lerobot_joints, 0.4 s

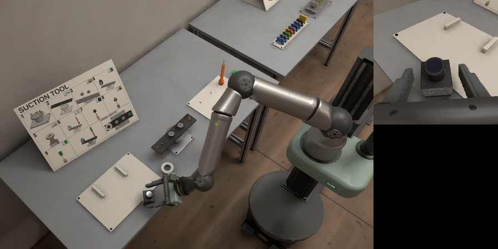R joints 65 68 54 101 -148 56 -70, 644 -378 53, 61 -63 -47, -66 -74 13, 68. Torso joints 493. Base. Camera 971 69 1249, -45 -38 -81, -66 75 1
{"j1.pos": 64.9, "j2.pos": 67.6, "j3.pos": 53.8, "j4.pos": 100.8, "j5.pos": -148.2, "j6.pos": 56.3, "j7.pos": -70.3, "grip.pos": 62, "t1.pos": 492.9, "forward.pos": 0.0, "left.pos": 0.0, "turn_left.pos": 0.0}

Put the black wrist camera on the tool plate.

{"j1.pos": 64.2, "j2.pos": 69.8, "j3.pos": 52.8, "j4.pos": 98.4, "j5.pos": -149.9, "j6.pos": 55.4, "j7.pos": -70.1, "grip.pos": 62, "t1.pos": 493.5, "forward.pos": -0.2, "left.pos": 0.0, "turn_left.pos": 0.0}
